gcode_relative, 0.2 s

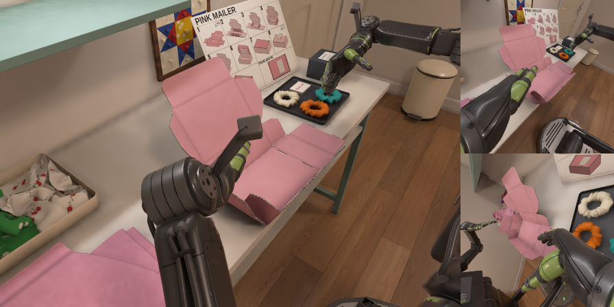R 442 -325 170, -63 77 -13, 70 50 -51, 96, tips 15 -12 123, 21 106 124, 4 106 125, -13 106 121, -28 105 102. L 348 204 191, -39 -57 -72, -87 47 10, 30, tips 55 -104 75, 27 -143 97, 5 -154 102, -18 -144 98, -40 -122 85. Base. Camera 135 528 596, 50 -58 -64, -76 -65 0

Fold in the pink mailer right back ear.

T1 G91 G1 X25.0 Y6.4 Z4.3 A2.6 B7.0 C-2.1 S95.6
T2 G91 G1 X5.0 Y-18.7 Z-9.3 A5.4 B-5.7 C-0.2 S29.5
